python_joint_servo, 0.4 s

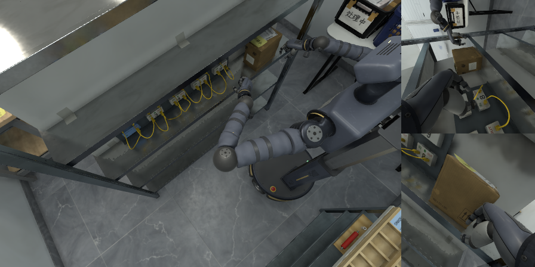R joints 23 55 -32 118 38 -51 33, 544 -225 972, 24 16 -96, 93 25 28, 13, tips 15 27 125, 15 67 125, 6 43 74, -10 41 66, -21 39 60. L joints 109 74 -125 135 27 -22 -5, 496 195 1072, 82 5 -57, -5 100 0, 13, tips 15 -27 124, 15 -66 125, 7 -43 74, -10 -40 66, -21 -39 60. Torso joints 758. Base. Camera 43 673 2026, 34 -15 -93, -57 -81 -8
right.servo_j([0.404, 0.952, -0.564, 2.051, 0.657, -0.897, 0.576])
right.gripper.move(0.013)
right.move_thumb(0.015, 0.027, 0.125)
right.move_index(0.015, 0.067, 0.125)
right.move_middle(0.006, 0.043, 0.074)
right.move_ring(-0.010, 0.041, 0.066)
right.move_little(-0.021, 0.039, 0.060)
left.servo_j([1.905, 1.298, -2.187, 2.348, 0.474, -0.389, -0.094])
left.gripper.move(0.013)
left.move_thumb(0.015, -0.027, 0.124)
left.move_index(0.015, -0.066, 0.125)
left.move_middle(0.007, -0.043, 0.074)
left.move_ring(-0.010, -0.040, 0.066)
left.move_little(-0.021, -0.039, 0.060)
torso.move(0.758)
base.move(0.000, 0.000, 0.000)

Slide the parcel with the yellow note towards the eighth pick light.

right.servo_j([0.377, 0.955, -0.505, 1.910, 0.768, -0.875, 0.660])
right.move_thumb(0.015, 0.026, 0.124)
left.servo_j([1.890, 1.329, -2.186, 2.382, 0.451, -0.400, -0.094])
left.gripper.move(0.012)
left.move_middle(0.006, -0.043, 0.074)
left.move_little(-0.021, -0.039, 0.059)
